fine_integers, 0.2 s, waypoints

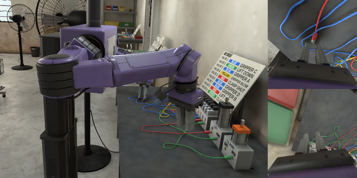R 427 -359 213, 14 14 -98, -70 72 0, 23. L 268 390 35, -8 -28 -96, 96 -27 0, 23. Base. Camera 305 -1079 541, -6 95 -30, 100 8 5
42680,-35942,21314,-11134,27390,1133,2310,26776,39017,3454,23516,17774,-3461,2297,0,0,0

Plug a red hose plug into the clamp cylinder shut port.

42665,-35951,21316,-11131,27388,1137,2310,26781,39016,2846,23567,17713,-3436,2297,-5,-1,2
